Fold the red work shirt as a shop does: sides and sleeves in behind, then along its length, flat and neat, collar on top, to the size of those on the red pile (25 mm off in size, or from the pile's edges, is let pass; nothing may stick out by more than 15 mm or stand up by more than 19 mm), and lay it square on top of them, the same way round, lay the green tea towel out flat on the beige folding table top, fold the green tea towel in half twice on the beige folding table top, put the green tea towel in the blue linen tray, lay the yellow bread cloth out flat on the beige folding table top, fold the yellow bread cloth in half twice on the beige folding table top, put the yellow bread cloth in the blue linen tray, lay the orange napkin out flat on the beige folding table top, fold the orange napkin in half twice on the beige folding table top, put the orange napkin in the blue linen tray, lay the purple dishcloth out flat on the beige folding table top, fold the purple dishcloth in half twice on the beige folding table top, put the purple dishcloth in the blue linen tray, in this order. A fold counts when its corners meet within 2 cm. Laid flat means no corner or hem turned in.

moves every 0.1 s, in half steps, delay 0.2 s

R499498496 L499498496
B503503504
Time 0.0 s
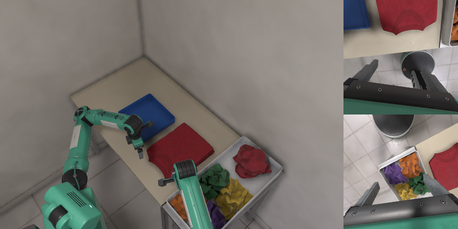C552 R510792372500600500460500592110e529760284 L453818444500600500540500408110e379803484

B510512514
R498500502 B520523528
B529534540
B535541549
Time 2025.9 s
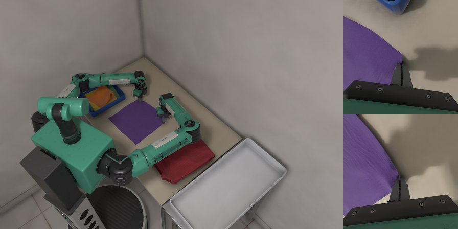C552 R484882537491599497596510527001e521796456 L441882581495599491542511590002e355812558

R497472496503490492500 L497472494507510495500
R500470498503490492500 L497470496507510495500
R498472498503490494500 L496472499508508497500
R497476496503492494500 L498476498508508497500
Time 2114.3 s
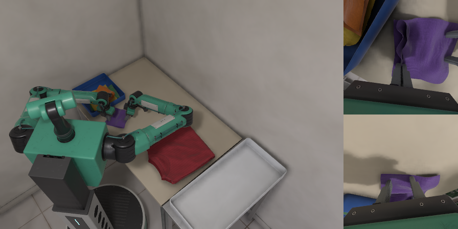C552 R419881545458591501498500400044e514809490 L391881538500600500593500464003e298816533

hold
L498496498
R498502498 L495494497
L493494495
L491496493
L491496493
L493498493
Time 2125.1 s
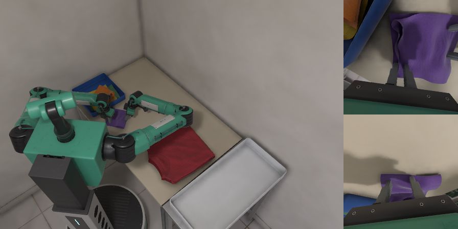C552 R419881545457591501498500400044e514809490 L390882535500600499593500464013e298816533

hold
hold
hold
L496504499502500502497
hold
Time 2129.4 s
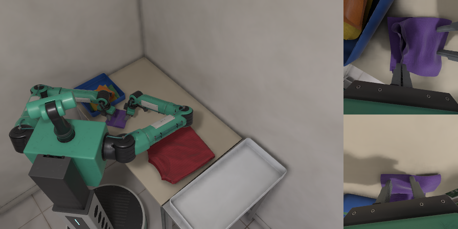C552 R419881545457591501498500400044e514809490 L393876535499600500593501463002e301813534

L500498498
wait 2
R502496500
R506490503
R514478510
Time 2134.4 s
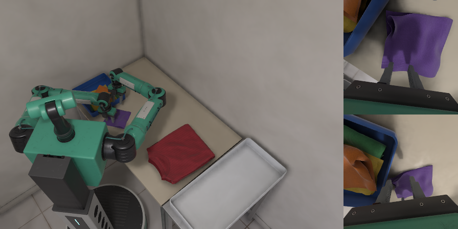C552 R403869566490596473594500466044e476802518 L394878533500600500595500470036e302815534

hold
hold
hold
hold
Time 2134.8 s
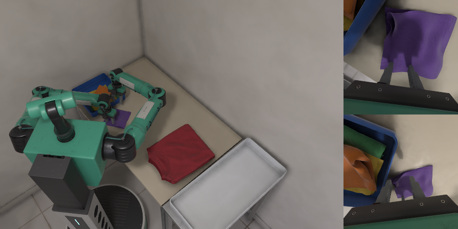C552 R403869566490596473594500466044e476802518 L394880532500600500595500469036e302816534

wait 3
L502494500
L504490501500500500503
L510486503
L515482504500500500504
L521482509500498500500
L528486512500498500504
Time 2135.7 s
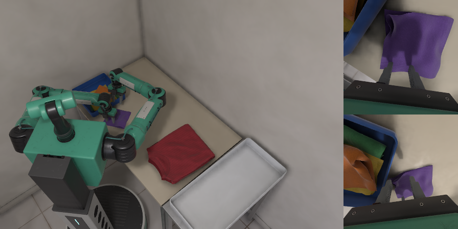C552 R403869566490596473594500466044e476802518 L396878533500600500595500469043e303815534

L530492514500496500500
L530498514500496500503
L528504512
L526508511502498500500
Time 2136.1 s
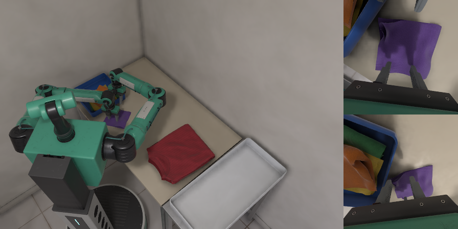C552 R403869566490596473594500466044e476802518 L401875536500600500596500471050e309814535

L519514507
L511518505
L504516499
L500510500
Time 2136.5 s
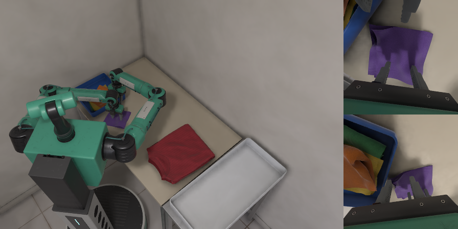C552 R403869566490596473594500466044e476802518 L406877538500600500596500473050e313815535

L500504498
L500500498
hold
hold
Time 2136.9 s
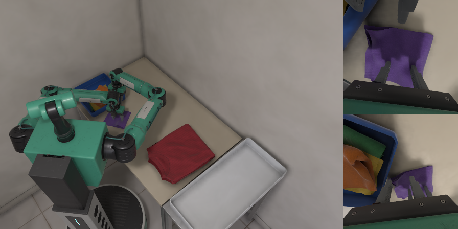C552 R403869566490596473594500466044e476802518 L407880539500600500596500473050e314816535

hold
L500500498
L500502498
L500502498
L498502498
L498502498
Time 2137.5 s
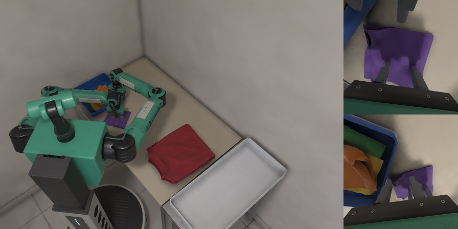C552 R403869566490596473594500466044e476802518 L407881539500600500596500473050e314816535

L500502498
L500502498
L500502498
hold
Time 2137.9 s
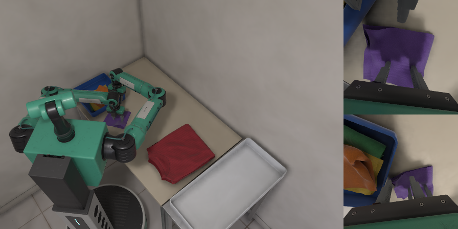C552 R403869566490596473594500466044e476802518 L407881539500600500596500473050e314817534

L500502498
hold
hold
hold
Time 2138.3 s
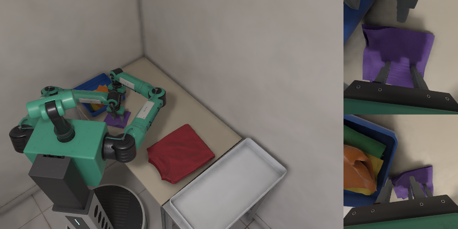C552 R403869566490596473594500466044e476802518 L407882538500600500596500473050e314817534

hold
L500500498
L504500497
L508502497
L511502494
L513502494
L515502494
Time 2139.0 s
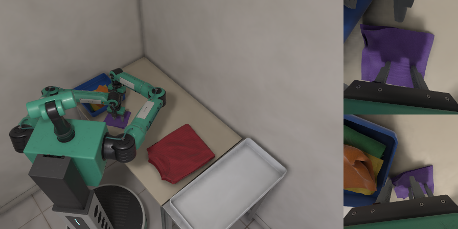C552 R403869566490596473594500466044e476802518 L408882538500600500596500473050e315817534

L515502494
L517502492498500498500
L517502492
L517502494500500500500
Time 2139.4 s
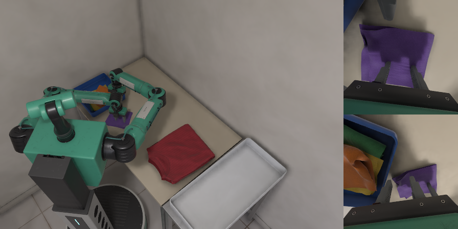C552 R403869566490596473594500466044e476802518 L411883537500600500596500473050e319818534

L515502494
L515500494
L513502494
L511502494
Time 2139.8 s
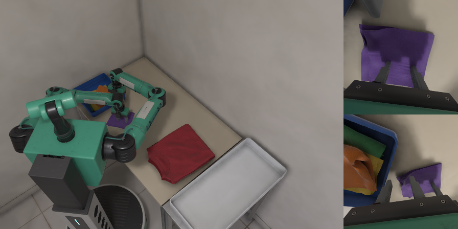C552 R403869566490596473594500466044e476802518 L414883536500600500596500473050e323818534

L505500495
hold
L502500498
hold
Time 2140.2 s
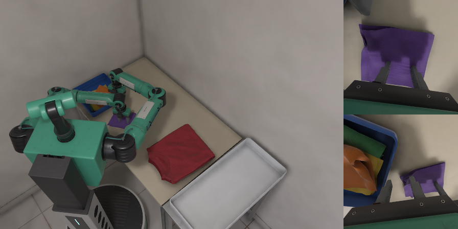C552 R403869566490596473594500466044e476802518 L417883536500600500596500473050e324818534

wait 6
L498500498
hold
hold
hold
L500496498
L500490498
R500500498 L498482498
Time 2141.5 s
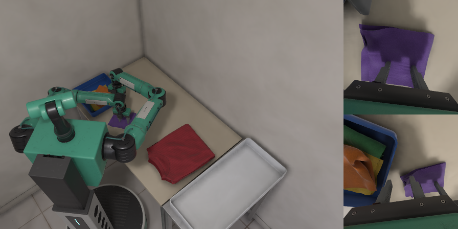C552 R403869566490596473594500466044e476802518 L417883536500600500596500473050e324818534

R501500496 L494474497
R501502490502498502500 L489470491
R498502484503496504505 L482472486500498500505
R497504478503492508500 L476476483
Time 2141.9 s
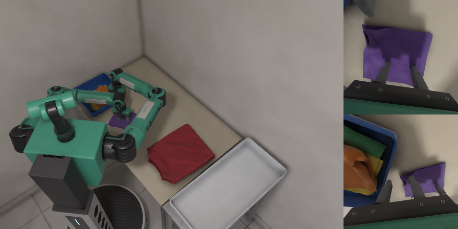C552 R404869566490596473594500466044e477802518 L416880536500600500596500473050e324816534

R495504475503490510500 L471478480500498500504
R494508473501490510500 L469482478500496500500
R492510473501492510500 L465486477500496500503
R494514471503494508500 L463490477
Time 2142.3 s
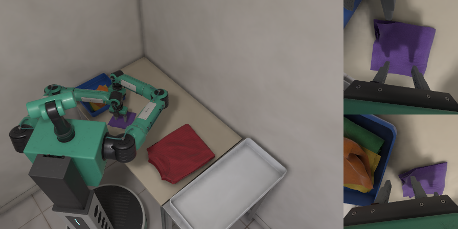C552 R403871561487596474596506471049e481804516 L411874532500600500597500474054e317814535

R494514471503494504500 L463492479
R493518475e502506498 L469494480
R495518478 L474496483500498500503
R496514484 L480498489
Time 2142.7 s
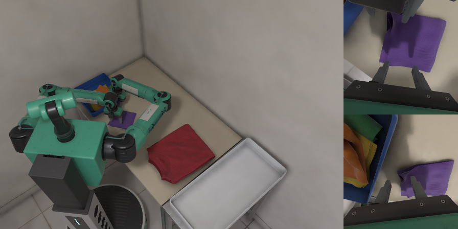C552 R402874556484595475597510476049e484806514 L404872528500600500597500476057e311813535

R499508490 L487498492
hold
R500500498
hold
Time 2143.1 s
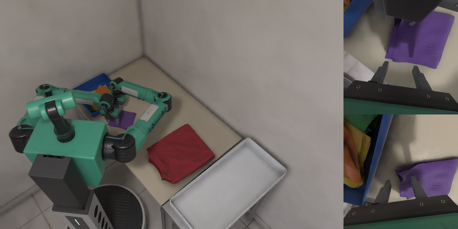C552 R401877553484595475597510476049e485807514 L400872526501600500597499477060e308813535

hold
R500502498
R500506498
R500512498
R498514500
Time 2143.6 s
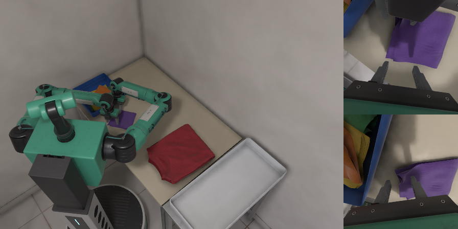C552 R401877553484595475597510476049e485807513 L400872526500600500597500477060e308813535

R498514500
R500510498
hold
hold
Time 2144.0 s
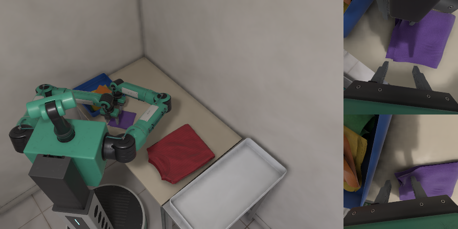C552 R401880554484595475597510476049e484809513 L400872526500600500597500477060e308813535

hold
hold
R498502498
R497504496
R497504496
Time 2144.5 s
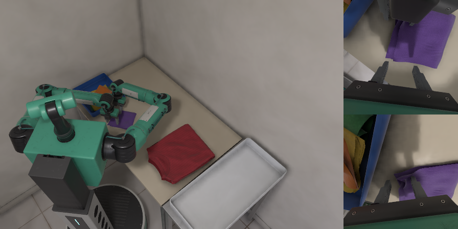C552 R401881553484595475597510476049e484809513 L400872526500600500597500477060e308813535

R499506496
R499504496
hold
hold
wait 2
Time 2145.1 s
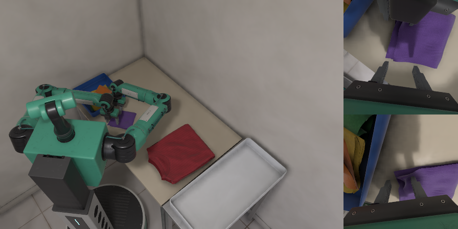C552 R401881553484596475597510476048e484809513 L400872526500600500597500477060e308813535

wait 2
R500502498501500506497
R502502498501500510492
R505500495502500516500
R507500495503500522490
R509502495503500520500
R509502495502500514492
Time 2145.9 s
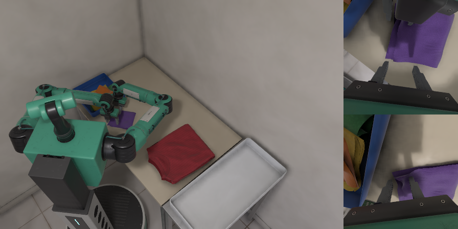C552 R401881553478595476596516476040e487811512 L400872526501600500597500477060e308813535

R509504495501500508500
R507504495501500504497
R507504495
R505504495
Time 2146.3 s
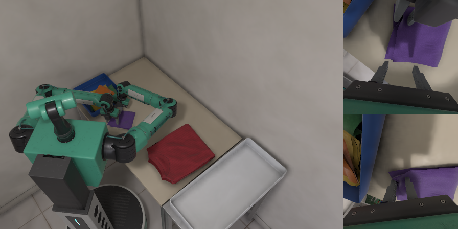C552 R404881553468592477594526477019e493813508 L400872526500600500597500477060e308813535

hold
hold
hold
R501504496500500498497
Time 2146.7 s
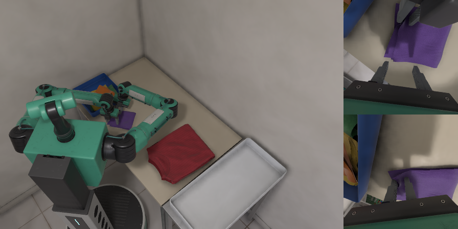C552 R404881553468592477593527477019e493813507 L400872526500600500597500477060e308813535

R503506495499500496491
R505506495497500492500
R505506495497500490497
R507506495496500488500
R508504497498500486495
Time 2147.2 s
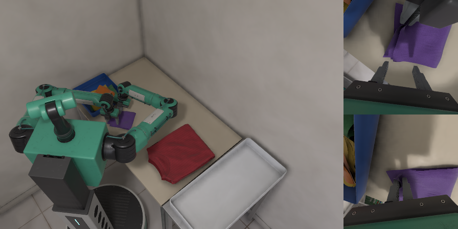C552 R405881552471593476594523476003e493813508 L400872526500600500597500477060e308813535

R508506497498500488500
hold
R503504495497500496500
hold
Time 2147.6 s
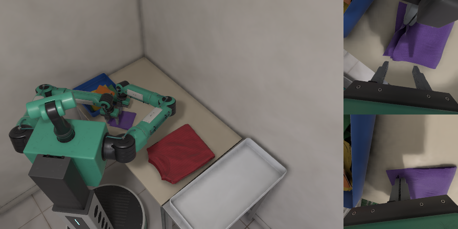C552 R407881552478594475596516476002e491811509 L400872526500600500597500477060e308813535

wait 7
R500502498
hold
hold
R502500498
hold
hold
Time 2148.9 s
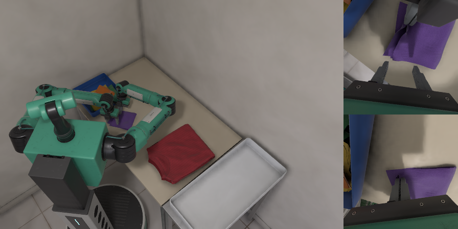C552 R407881552479594474596515476002e490811510 L400872526500600500597500477060e308813535

hold
R502498498
R504496499
R508490499
R512482498500500498500
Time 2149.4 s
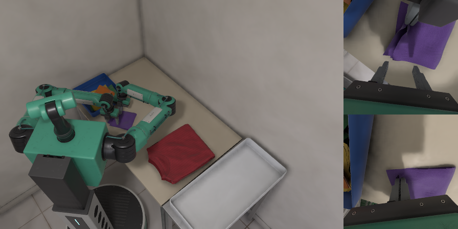C552 R407881552479594474596515476002e490811510 L400872526500600500597500477060e308813535

R516478500499500492500
R516476502498500486500
R516478500498500482500
R514480498498500482500
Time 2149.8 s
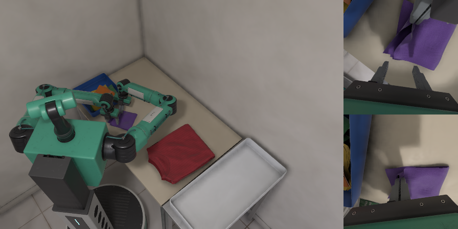C552 R411877552483595473596510476002e491807510 L400872526500600500597500477060e308813535

R510484499498500486500
R506490499
R504494497499500496500
hold
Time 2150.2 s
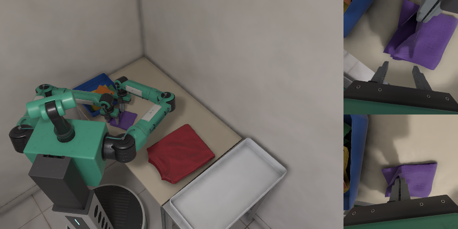C552 R413875552492596472597501476002e490804511 L400872526500600500597500477060e308813535

hold
hold
R502494498
R504488497
R508480499
